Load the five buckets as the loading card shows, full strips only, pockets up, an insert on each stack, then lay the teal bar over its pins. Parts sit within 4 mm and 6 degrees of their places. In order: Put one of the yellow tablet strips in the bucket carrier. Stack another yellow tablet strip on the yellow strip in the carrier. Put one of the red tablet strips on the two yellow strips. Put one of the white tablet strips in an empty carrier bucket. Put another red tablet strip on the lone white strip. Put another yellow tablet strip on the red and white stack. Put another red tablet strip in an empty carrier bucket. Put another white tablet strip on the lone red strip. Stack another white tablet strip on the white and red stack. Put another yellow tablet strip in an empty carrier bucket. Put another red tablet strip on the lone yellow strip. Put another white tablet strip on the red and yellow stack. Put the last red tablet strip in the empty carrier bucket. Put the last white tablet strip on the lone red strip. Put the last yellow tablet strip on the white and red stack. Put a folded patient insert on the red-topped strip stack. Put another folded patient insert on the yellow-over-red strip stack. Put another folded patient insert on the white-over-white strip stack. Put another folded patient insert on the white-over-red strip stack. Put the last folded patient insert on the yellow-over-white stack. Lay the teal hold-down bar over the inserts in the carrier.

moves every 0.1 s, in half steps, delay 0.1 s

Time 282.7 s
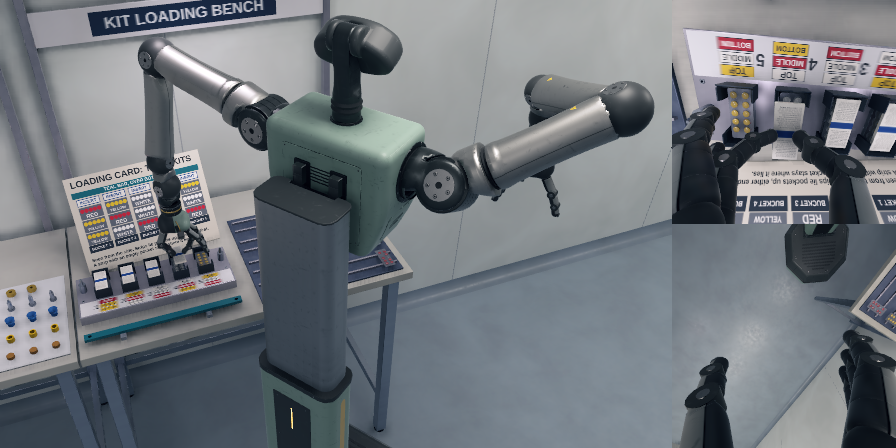C537 R623728576500600500417500556126t500425645i523574647m500574647r477574647e631630507 L384806618500600500407500463016t500519644i523422645m500485645r477422645e390659630

hold
hold
hold
L501506498
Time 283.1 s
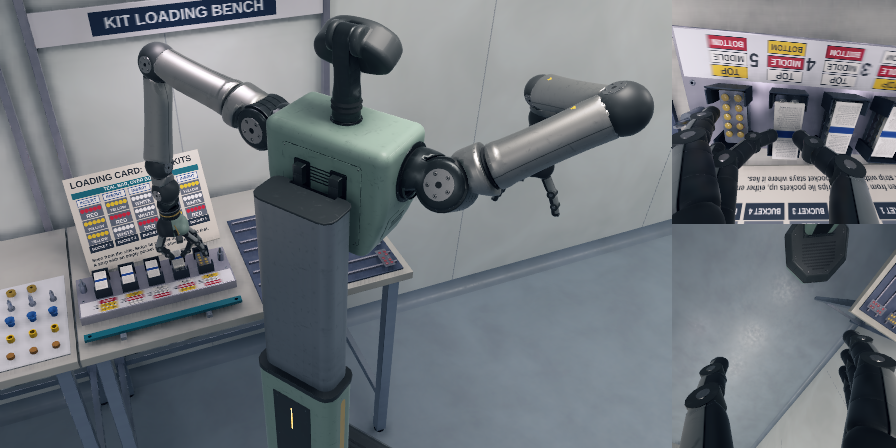C537 R623728577500600500417500556126t500425645i523574647m500574647r477574647e631630507 L384807618500600500407500463016t500519644i523422645m500485645r477422645e390660630

L503516497
L503520497
L501516498
L499508498
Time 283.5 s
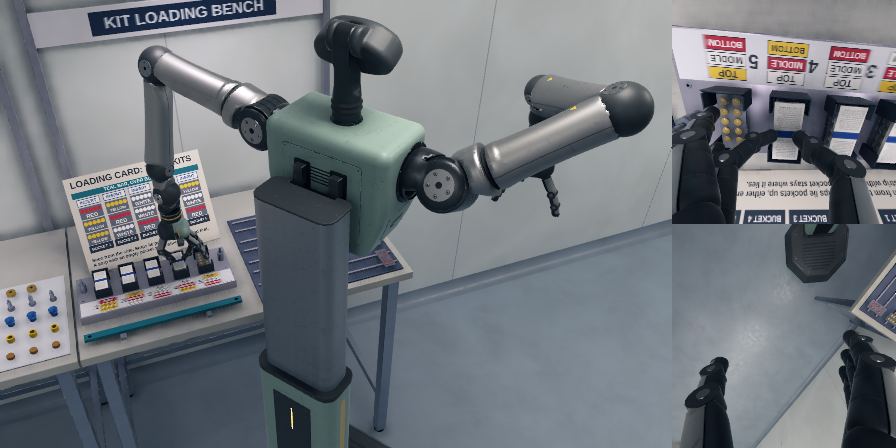C537 R623728576500600500417500556126t500425645i523574647m500574647r477574647e631630507 L384811617500600500407500463016t500519644i523422645m500485645r477422645e389664630

hold
L501498498
hold
hold
